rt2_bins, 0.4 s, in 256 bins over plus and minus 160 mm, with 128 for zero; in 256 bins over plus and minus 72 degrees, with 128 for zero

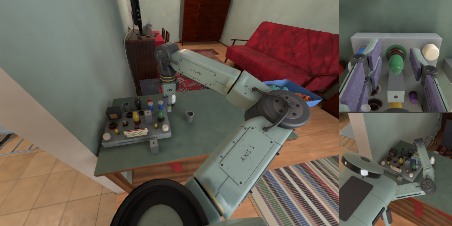R 665 -87 144, 1 -1 -100, -100 0 -1, 41. Base. Camera 236 -15 529, 69 -13 -71, -18 -98 0

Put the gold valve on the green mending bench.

0 127 197 137 128 128 128 169 128 128 128
